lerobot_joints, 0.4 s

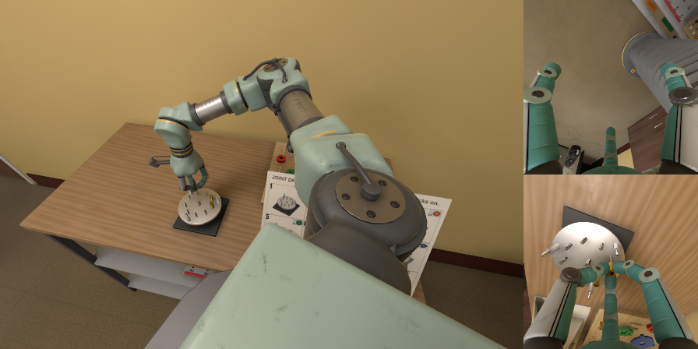R joints 86 54 -107 95 -118 83 -81, 495 -344 105, 0 0 -100, 16 -99 0, 6, tips 0 -10 146, 11 6 147, -9 5 146. L joints 112 60 -74 122 -119 146 -79, 345 292 429, 0 0 -100, 0 -100 0, 142, tips 0 82 147, 71 -41 147, -71 -41 147. Torso joints 489. Base. Head -58 48. Camera 67 -67 672, 35 -57 -74, -85 -53 0
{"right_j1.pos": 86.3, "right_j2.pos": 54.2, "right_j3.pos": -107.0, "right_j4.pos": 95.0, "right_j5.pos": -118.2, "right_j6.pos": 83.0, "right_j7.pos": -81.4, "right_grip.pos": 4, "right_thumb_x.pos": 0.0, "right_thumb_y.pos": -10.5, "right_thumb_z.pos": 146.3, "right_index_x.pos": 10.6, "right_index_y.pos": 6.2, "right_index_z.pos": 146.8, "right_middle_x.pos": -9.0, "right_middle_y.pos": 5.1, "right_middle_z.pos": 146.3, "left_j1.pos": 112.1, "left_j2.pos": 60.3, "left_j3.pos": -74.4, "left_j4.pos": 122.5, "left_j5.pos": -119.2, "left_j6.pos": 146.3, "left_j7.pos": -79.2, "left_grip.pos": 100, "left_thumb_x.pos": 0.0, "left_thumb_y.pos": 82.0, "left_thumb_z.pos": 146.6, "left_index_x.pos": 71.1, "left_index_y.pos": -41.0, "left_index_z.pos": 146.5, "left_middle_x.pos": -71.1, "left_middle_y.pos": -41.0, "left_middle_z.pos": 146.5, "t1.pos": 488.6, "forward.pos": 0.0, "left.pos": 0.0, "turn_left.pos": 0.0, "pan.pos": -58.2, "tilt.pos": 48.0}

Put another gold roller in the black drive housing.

{"right_j1.pos": 85.3, "right_j2.pos": 54.1, "right_j3.pos": -107.0, "right_j4.pos": 94.6, "right_j5.pos": -118.3, "right_j6.pos": 82.0, "right_j7.pos": -81.7, "right_grip.pos": 0, "right_thumb_x.pos": 0.0, "right_thumb_y.pos": -1.9, "right_thumb_z.pos": 141.8, "right_index_x.pos": -3.2, "right_index_y.pos": -1.1, "right_index_z.pos": 138.8, "right_middle_x.pos": 2.1, "right_middle_y.pos": -0.1, "right_middle_z.pos": 140.2, "left_j1.pos": 112.0, "left_j2.pos": 60.3, "left_j3.pos": -74.4, "left_j4.pos": 122.4, "left_j5.pos": -119.2, "left_j6.pos": 146.3, "left_j7.pos": -79.2, "left_grip.pos": 100, "left_thumb_x.pos": 0.0, "left_thumb_y.pos": 82.0, "left_thumb_z.pos": 146.6, "left_index_x.pos": 71.1, "left_index_y.pos": -41.0, "left_index_z.pos": 146.5, "left_middle_x.pos": -71.1, "left_middle_y.pos": -41.0, "left_middle_z.pos": 146.5, "t1.pos": 488.6, "forward.pos": 0.0, "left.pos": 0.0, "turn_left.pos": 0.0, "pan.pos": -58.1, "tilt.pos": 48.0}
